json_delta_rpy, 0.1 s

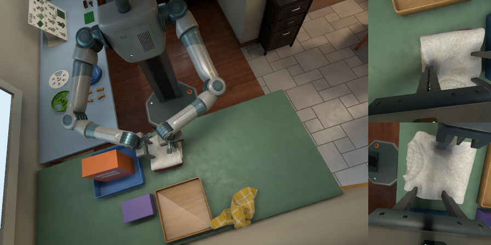R 610 -129 89, -1 14 -99, 100 1 -1, 80. L 625 23 93, 0 0 -100, -1 -100 0, 3. Base. Camera 1002 174 1244, -40 -5 -91, 23 96 -16

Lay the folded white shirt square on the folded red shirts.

{"left": {"position": {"x": 0.3, "y": 0.9, "z": 1.0}, "grip": 0.14}}
